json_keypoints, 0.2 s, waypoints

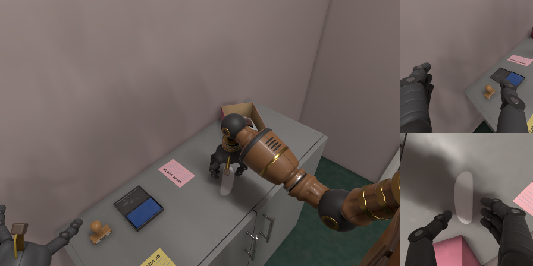R 589 -277 43, 11 -3 -99, 79 61 7, 54, tips 0 -37 145, 23 35 147, 0 35 147, -23 35 147. L 666 255 276, 83 -46 -31, -55 -74 -39, 126, tips 0 76 145, 23 -74 147, 0 -74 147, -23 -74 147. Camera 190 206 788, 55 -50 -67, -70 -71 -5
{"right": {"points": [576.1, -273.2, 162.5, 560.0, -299.7, 40.8, 618.4, -254.2, 45.8], "thumb": [0.0, -37.1, 145.2], "index": [23.0, 34.7, 146.8], "middle": [0.0, 34.9, 146.8], "ring": [-23.0, 34.7, 146.7]}, "left": {"points": [565.8, 310.7, 313.0, 625.5, 201.5, 247.9, 706.0, 309.4, 304.7], "thumb": [0.0, 75.8, 144.9], "index": [23.0, -74.1, 146.5], "middle": [0.0, -74.1, 146.5], "ring": [-23.0, -74.1, 146.5]}}

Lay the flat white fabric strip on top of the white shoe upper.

{"right": {"points": [577.7, -279.7, 181.9, 572.7, -295.5, 60.3, 616.6, -269.5, 65.9], "thumb": [0.0, -24.7, 145.2], "index": [23.0, 22.3, 146.8], "middle": [0.0, 22.4, 146.8], "ring": [-23.0, 22.3, 146.7]}, "left": {"points": [565.5, 310.8, 313.1, 625.3, 201.6, 248.0, 705.7, 309.5, 304.9]}}
